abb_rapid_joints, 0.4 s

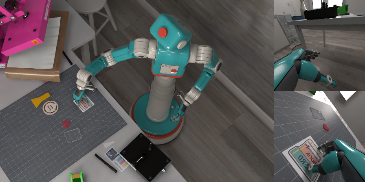R joints -7 44 45 97 48 -78 11, 275 -436 764, 3 16 -99, 82 -56 -6, 26, tips 10 6 82, 10 56 83, 4 28 49, -7 27 43, -14 26 39. L joints -21 28 -20 121 29 -27 40, 242 45 674, 7 -73 -68, -100 -8 -2, 63, tips 10 8 81, 14 -69 82, 3 -70 83, -8 -70 80, -19 -69 68. Torso joints 239. Camera 1087 -145 2436, -48 -1 -88, -10 99 5
T_ROB_R: MoveAbsJ [-6.7,44.4,45.2,96.8,48.3,-77.7,10.6], vmax, fine, tool0;
T_ROB_R: g_MoveTo 26.2;
T_ROB_R: Set_thumb [10.0,6.1,82.3];
T_ROB_R: Set_index [10.0,55.9,82.9];
T_ROB_R: Set_middle [4.1,28.4,49.3];
T_ROB_R: Set_ring [-6.9,26.9,43.2];
T_ROB_R: Set_little [-13.9,26.1,39.2];
T_ROB_L: MoveAbsJ [-20.8,27.9,-20.0,121.3,29.2,-27.1,40.2], vmax, fine, tool0;
T_ROB_L: g_MoveTo 63.4;
T_ROB_L: Set_thumb [9.9,7.6,81.3];
T_ROB_L: Set_index [13.9,-69.4,82.1];
T_ROB_L: Set_middle [2.6,-69.7,82.7];
T_ROB_L: Set_ring [-8.3,-70.3,80.2];
T_ROB_L: Set_little [-18.6,-68.6,67.6];
Set_torso [239.4];

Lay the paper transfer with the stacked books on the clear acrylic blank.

T_ROB_R: MoveAbsJ [-16.4,37.0,54.0,108.0,52.0,-80.1,6.3], vmax, fine, tool0;
T_ROB_R: g_MoveTo 25.8;
T_ROB_R: Set_thumb [10.0,6.0,82.3];
T_ROB_R: Set_index [9.9,54.9,82.6];
T_ROB_R: Set_middle [4.1,28.9,48.8];
T_ROB_R: Set_ring [-6.9,26.8,43.1];
T_ROB_R: Set_little [-14.0,26.1,38.8];
T_ROB_L: MoveAbsJ [-20.9,27.9,-20.0,121.4,29.1,-27.2,40.2], vmax, fine, tool0;
